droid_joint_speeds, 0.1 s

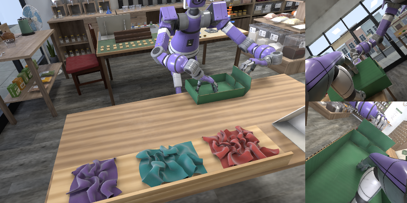R joints 88 27 -57 69 91 -75 -63, 564 -66 15, 0 3 -100, -5 100 3, 96, tips 16 -10 122, 21 106 124, 4 106 125, -12 107 121. L joints 63 41 -19 69 125 -85 -85, 523 199 88, 7 -70 -71, -7 71 -70, 50, tips 15 -14 125, 21 -79 125, 4 -79 125, -12 -80 122. Torso joints 380. Base. Camera 1519 -514 658, -82 9 -57, 16 98 -7

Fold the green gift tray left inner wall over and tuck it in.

[0.00, 0.00, 0.00, 0.00, 0.00, 0.00, 0.00, 0.00, 0.000, 0.000, 0.000, 0.000, 0.000, 0.000, 0.000, 0.000, 0.000, 0.000, 0.000, 0.000, -0.07, -0.08, -0.02, 0.35, -0.10, 0.27, 0.22, 0.48, 0.000, 0.000, 0.000, 0.000, 0.000, 0.000, 0.000, 0.000, 0.000, 0.000, 0.000, 0.000, 0.000, 0.000, 0.000, 0.00]
